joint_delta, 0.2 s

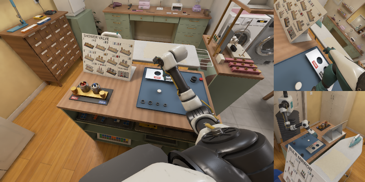R joints 22 35 103 28 -86 16, 519 -419 147, 0 0 -100, 98 -17 0, 96, tips 15 -36 106, 21 130 107, 4 131 108, -12 130 105, -31 125 83. Torso joints 405. Base. Head -25 50. Camera 67 -39 642, 57 -27 -77, -42 -91 0

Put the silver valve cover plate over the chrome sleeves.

R500499502498499500500t500500500i501500501m500500500r500500500l501500501 B506488459 E500500
